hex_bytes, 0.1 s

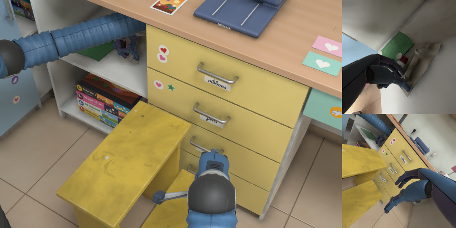R 99 811 512, 4 98 21, 19 -21 96, 65, tips 15 1 143, 24 81 142, 6 81 142, -9 31 71. L -124 1021 1222, 4 100 -2, 90 -5 -43, 32, tips 15 -18 144, 24 -65 142, 6 -65 142, -9 -32 71. Camera 1448, 2 74 67, 100 -3 0

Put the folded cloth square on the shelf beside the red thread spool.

8007FF800800800800709800800800800800800800800800800800800800801800800800800B73800800800800800800800800800800800800
